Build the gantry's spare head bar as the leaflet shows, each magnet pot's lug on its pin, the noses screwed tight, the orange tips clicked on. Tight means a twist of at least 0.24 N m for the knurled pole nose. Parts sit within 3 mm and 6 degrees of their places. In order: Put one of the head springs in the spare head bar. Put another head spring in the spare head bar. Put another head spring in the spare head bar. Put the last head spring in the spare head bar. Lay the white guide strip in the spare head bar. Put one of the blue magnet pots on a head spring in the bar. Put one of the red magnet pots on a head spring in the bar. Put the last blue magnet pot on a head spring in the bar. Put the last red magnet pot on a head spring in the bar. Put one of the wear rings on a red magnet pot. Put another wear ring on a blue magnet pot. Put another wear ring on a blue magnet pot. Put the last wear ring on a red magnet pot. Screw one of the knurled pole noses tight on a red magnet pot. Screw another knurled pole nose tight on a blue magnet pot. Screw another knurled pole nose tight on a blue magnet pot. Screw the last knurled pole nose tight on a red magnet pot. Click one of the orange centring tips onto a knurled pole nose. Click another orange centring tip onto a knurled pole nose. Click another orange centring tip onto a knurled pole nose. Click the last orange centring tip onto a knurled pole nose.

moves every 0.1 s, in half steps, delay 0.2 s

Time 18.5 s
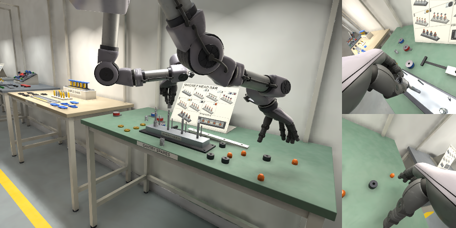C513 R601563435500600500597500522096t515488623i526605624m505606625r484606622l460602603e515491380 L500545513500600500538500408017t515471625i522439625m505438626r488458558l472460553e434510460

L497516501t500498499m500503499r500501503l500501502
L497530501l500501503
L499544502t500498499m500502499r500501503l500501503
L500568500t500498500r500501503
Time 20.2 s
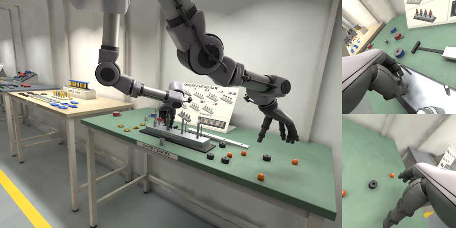C513 R601563435500600500597500522096t515488623i526605624m505606625r484606622l460602603e515491380 L500576513500600500538500408031t515477624i522432625m505431625r489460563l473462557e436510458

L499414502
L497388505
L490384524
L477406549t500502500i500498500m500498500
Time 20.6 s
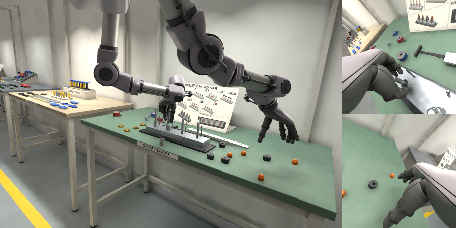C513 R601563435500600500597500522096t515488623i526605624m505606625r484606622l460602603e515491380 L500563513500600500538500408034t515478624i523429625m505428625r489460566l473463559e433510459

L461458582
L448504607
L442534620
L442542620
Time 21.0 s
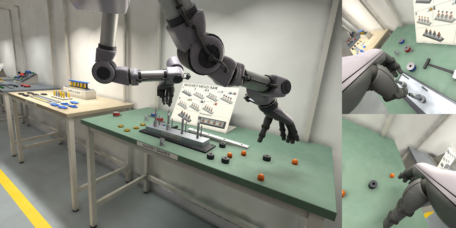C513 R601563435500600500597500522096t515488623i526605624m505606625r484606622l460602603e515491380 L494549525500600500538500408037t515480624i523427625m505427625r489460566l473463559e424504479

L444546616
L444546613
L443546615
L444544613
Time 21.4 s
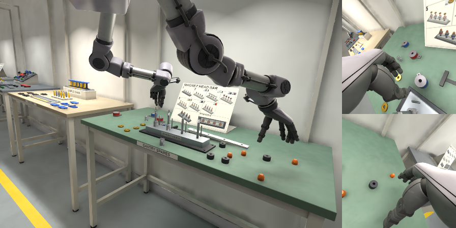C513 R601563435500600500597500522096t515488623i526605624m505606625r484606622l460602603e515491380 L482558549500600499538500408038t515480624i523427625m505427625r489460566l473463559e415491500

L444546616
L447544613
L448542607
L454538589
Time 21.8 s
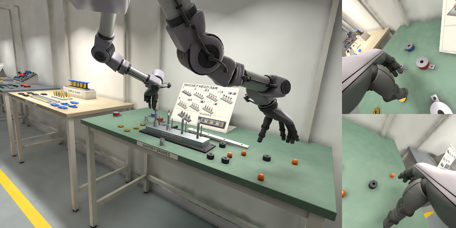C513 R601563435500600500597500522096t515488623i526605624m505606625r484606622l460602603e515491380 L470567573500600499539499408038t515480624i523427625m505427625r489460566l473463559e418485509

L466530566
L479520541
L491510518
L498506503
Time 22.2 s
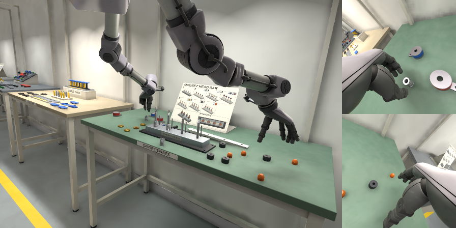C513 R601563435500600500597500522096t515488623i526605624m505606625r484606622l460602603e515491380 L462574590500600499539499408038t515480624i523427625m505427625r489460566l473463559e425486511

hold
hold
hold
L501504498t500499500i500499500
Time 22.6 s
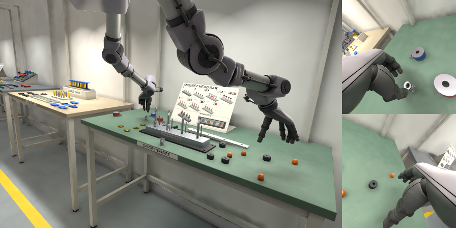C513 R601563435500600500597500522096t515488623i526605624m505606625r484606622l460602603e515491380 L461575592500600500538500408038t515480624i523427625m505427625r489460566l473463559e426487511

L501526498t500495500i500503500m500504500
L501550498t500494500i499506500m500507500
L504556498t500495500i499510500m500505500
L504548498t500495500i500504500m500505500
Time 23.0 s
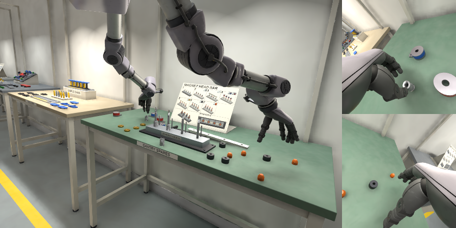C513 R601563435500600500597500522096t515488623i526605624m505606625r484606622l460602603e515491380 L461579592500600500538500408031t515476624i523429625m505430625r489460566l473463559e431490509

L500526500t500496500i500504500m500504500
Li500501500m500502500
L500500500t501487496i499508498m500506497r500500498l500499499
Lt502480493i499511497m500509496r500500497l500500497
